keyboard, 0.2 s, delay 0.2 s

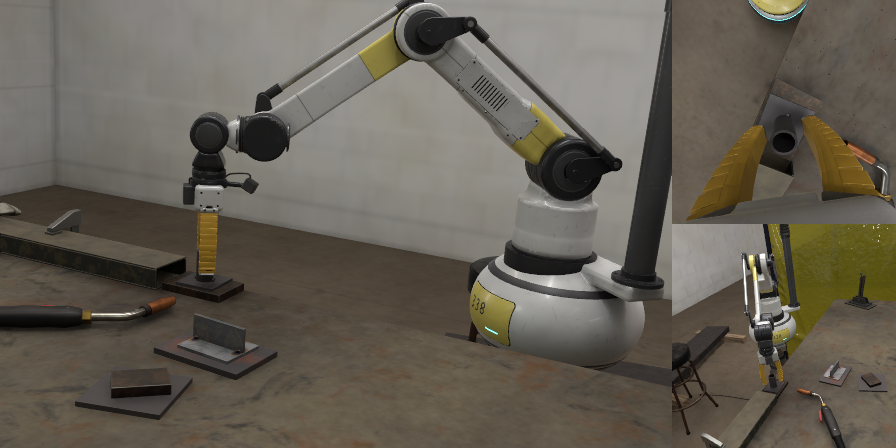R -219 469 1477, 0 100 0, 21 0 -98, 56. Camera 518, 2 24 97, 100 -7 0

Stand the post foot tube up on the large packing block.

> d1 r38 z22
